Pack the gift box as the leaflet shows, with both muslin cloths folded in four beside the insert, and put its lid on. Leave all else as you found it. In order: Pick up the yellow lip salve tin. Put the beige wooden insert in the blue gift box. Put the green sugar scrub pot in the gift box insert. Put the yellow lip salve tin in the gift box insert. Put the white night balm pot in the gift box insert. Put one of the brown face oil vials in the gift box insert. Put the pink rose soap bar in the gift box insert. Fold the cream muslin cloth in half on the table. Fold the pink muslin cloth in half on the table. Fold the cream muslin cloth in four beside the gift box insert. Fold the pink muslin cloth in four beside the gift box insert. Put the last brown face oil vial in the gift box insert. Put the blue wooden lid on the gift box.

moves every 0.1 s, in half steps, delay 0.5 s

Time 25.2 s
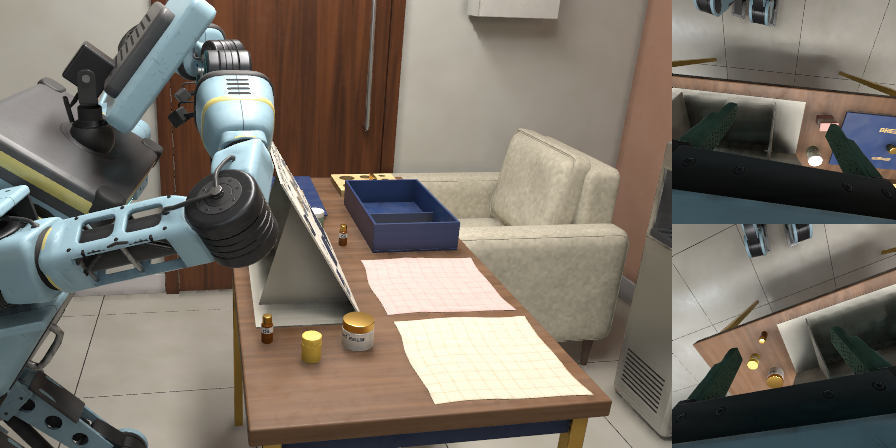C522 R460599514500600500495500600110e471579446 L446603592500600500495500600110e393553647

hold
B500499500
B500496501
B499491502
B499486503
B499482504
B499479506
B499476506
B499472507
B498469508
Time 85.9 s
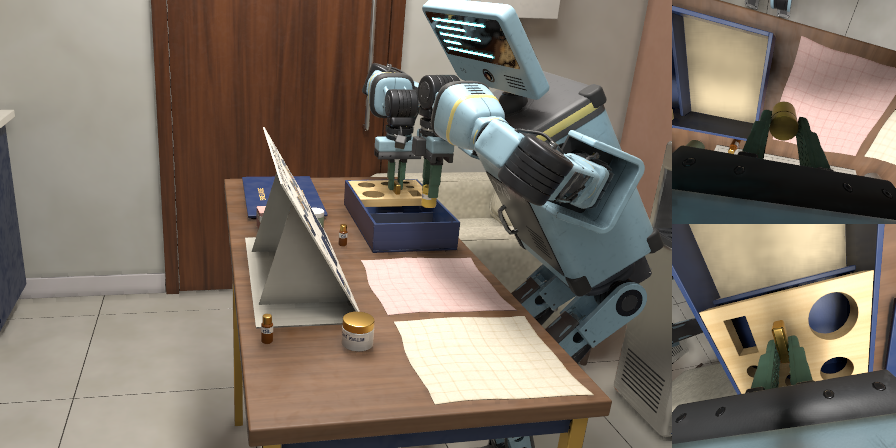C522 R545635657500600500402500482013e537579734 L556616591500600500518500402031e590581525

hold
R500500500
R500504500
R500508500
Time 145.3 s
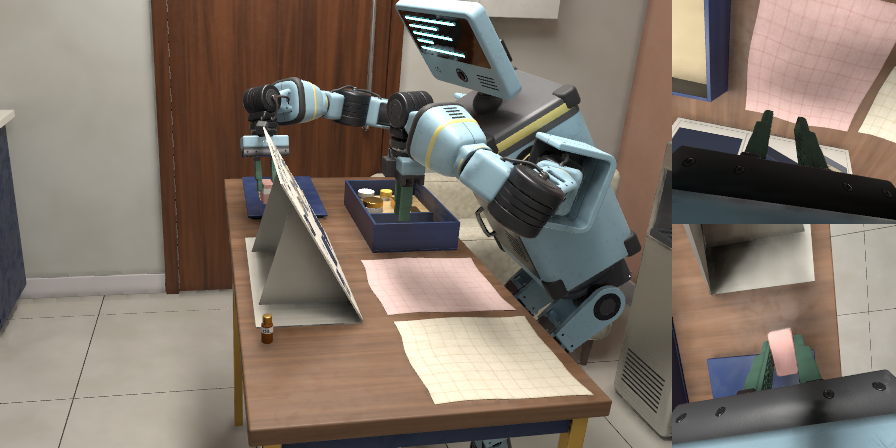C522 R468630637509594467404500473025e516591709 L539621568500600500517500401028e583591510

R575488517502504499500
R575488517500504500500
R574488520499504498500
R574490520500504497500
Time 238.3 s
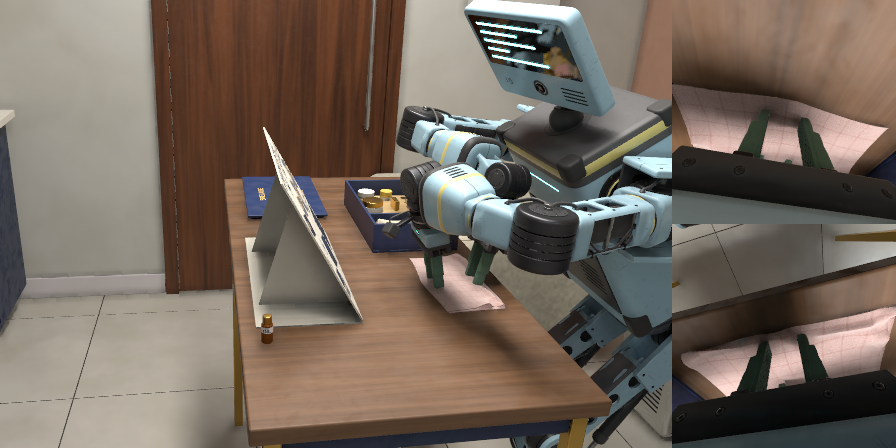C522 R579652563480598496518500402033e554589633 L558652559520598504483500598032e585599490

R500504500502500499496 L500506500500500500495
hold
hold
R498504501500500500495 L500506497500500497496
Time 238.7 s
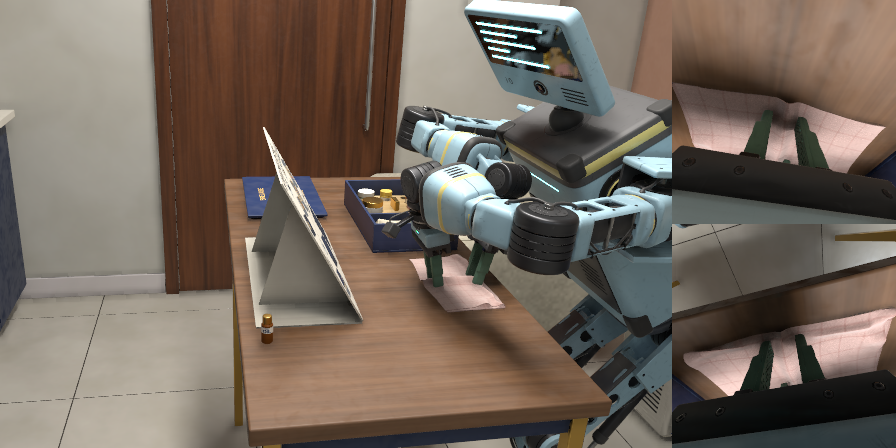C522 R579652563479598496518500402029e554589633 L558652559520598503483500598029e585599490

hold
hold
R500504500500500500496 L500506500500500500496
hold
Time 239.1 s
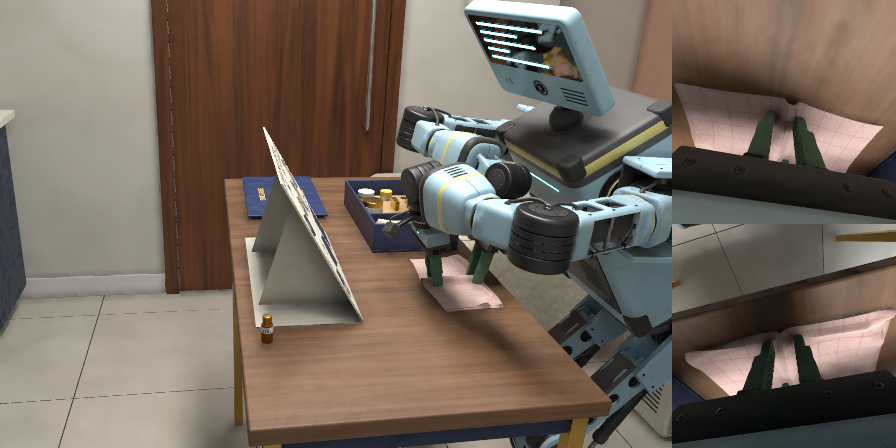C522 R579652563480598497518500402025e554589633 L558652559520598503483500598024e585599490

hold
R500504500500500500496 L500506500500500500495
hold
hold
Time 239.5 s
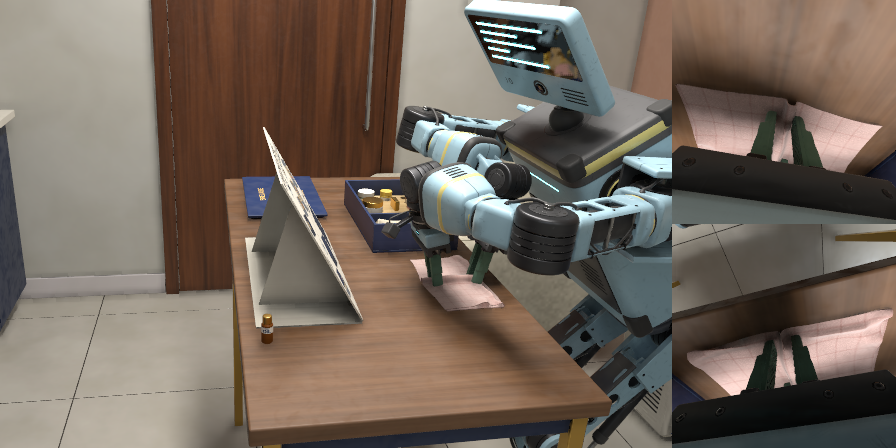C522 R579652563479598496518500402016e554589633 L558652559520598504483500598016e585599490

R498504501502500499496 L500506500500500500497
L500506500500500500497
R500504500
R500504500500500500497 L500506500499500498497
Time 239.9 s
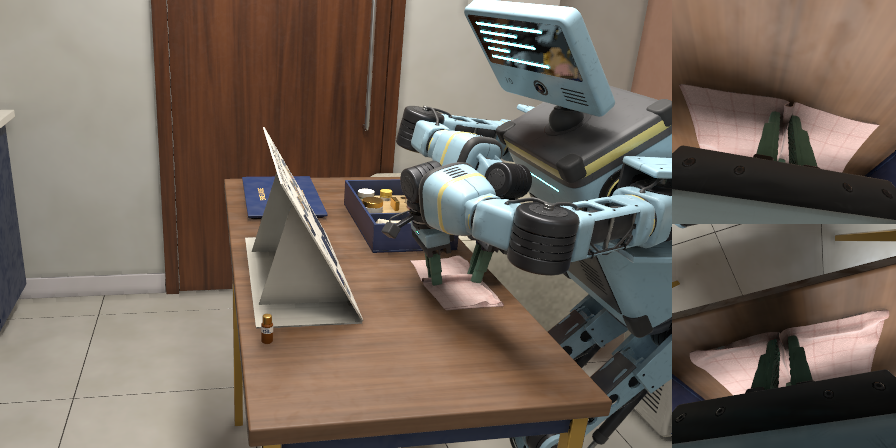C522 R579652563479598496518500402013e554589633 L558652559520598504483500598012e585599490

hold
R500504500500500500503
L500506497
R500504500500500500495
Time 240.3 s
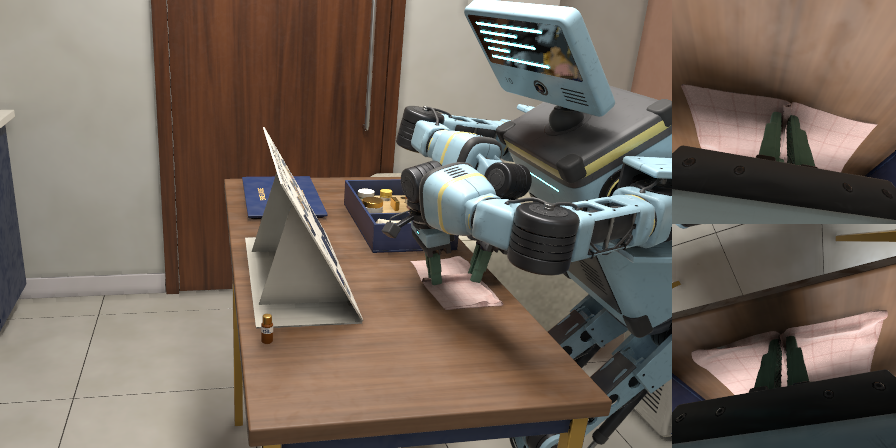C522 R579652563480598497518500402008e554589633 L558652559520598504483500598009e585599490

hold
hold
hold
hold
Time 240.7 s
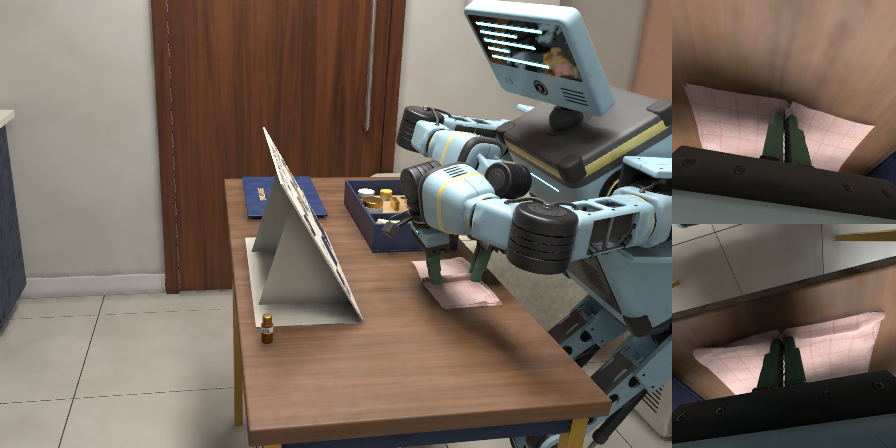C522 R579652563479598496518500402004e554589633 L558652559520598503483500598004e585599490

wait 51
R500500500 L500500497
R500494500 L500494497
R500488500 L500488500
R501482502 L498480501
R500474500 L498474501
R499468498 L498470501
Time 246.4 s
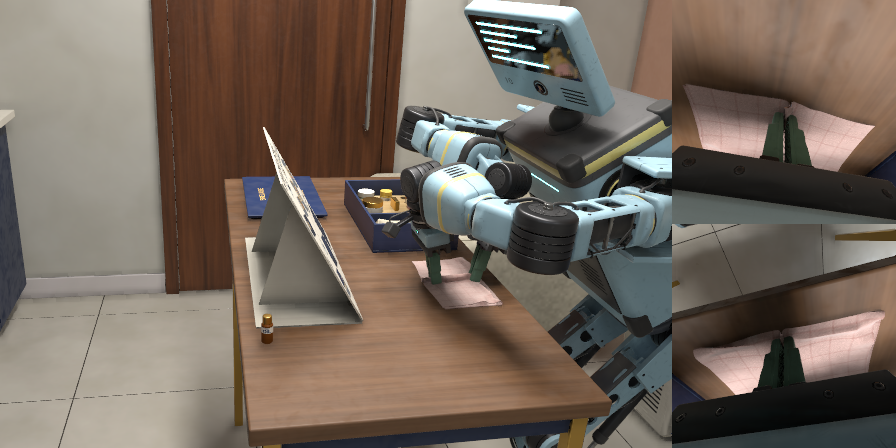C522 R579652563479598496517500402003e554589633 L558652559520598503483500599004e585599490

R502464499 L500464500
R502460499 L500460500
R500456500 L498456501
R500452500 L498452501
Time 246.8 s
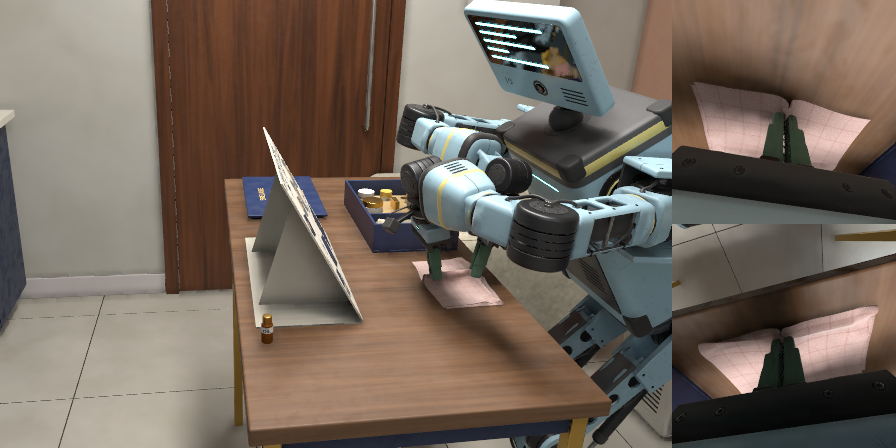C522 R579647563479598496518500402003e554587633 L558647559520598503483500598004e585597490

R496452501 L497450500
R493450500 L494452499
R490450500 L490452500
R488450501 L488450501e502468509
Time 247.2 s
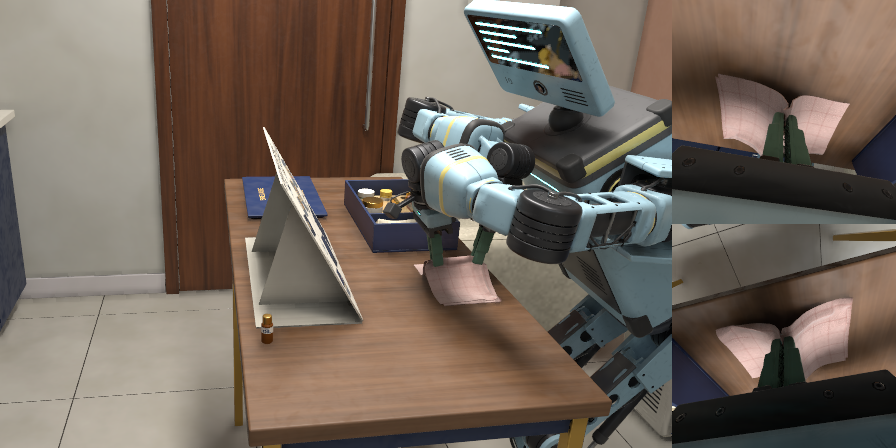C522 R579638563479598496518500402003e555583634 L558638559520598503483500598004e585593491

R486454501e507474510 L487452502e504458512
R486454501 L485454504500500500500e504454515
R485456504 L484456505e500462517
R485460506 L482458506e499472518
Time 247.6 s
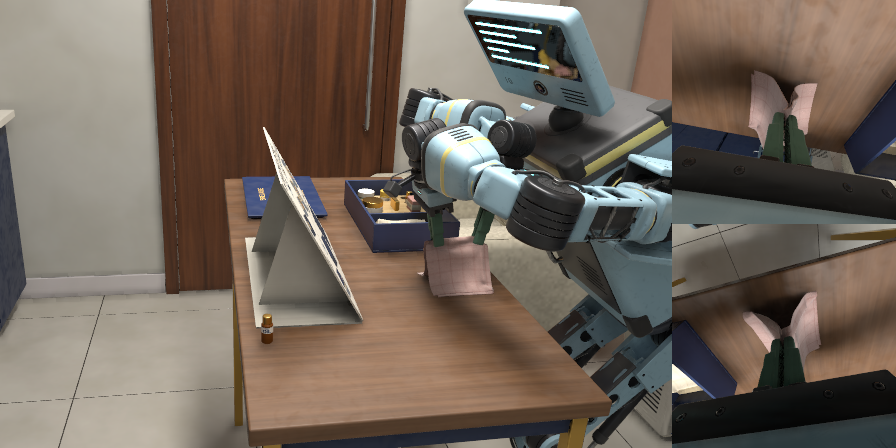C522 R577628563479598496517500402003e556578635 L557629559520598503483500598004e585588492

R485464506 L483466508e499472518
R486468505 L484468509e503466518
R488474504 L488472507e504472515
R489482506 L491482504
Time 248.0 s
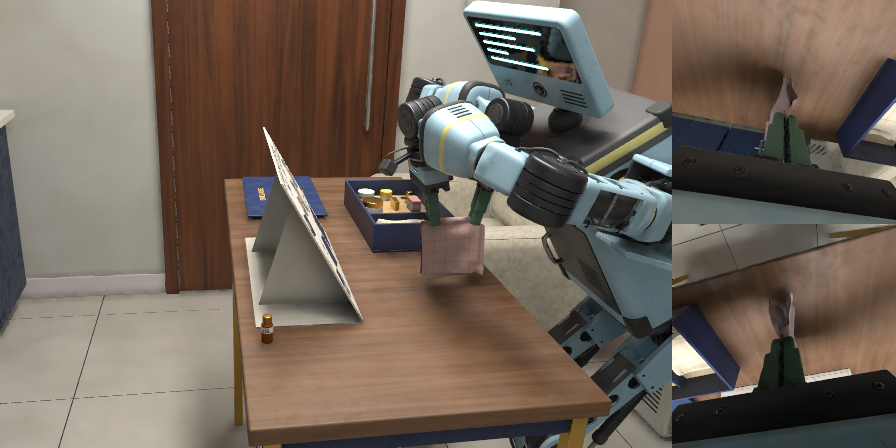C522 R574618564479598496518500402003e557572637 L554618560520598503483500598004e585579495

L494488502
R498498501
hold
hold
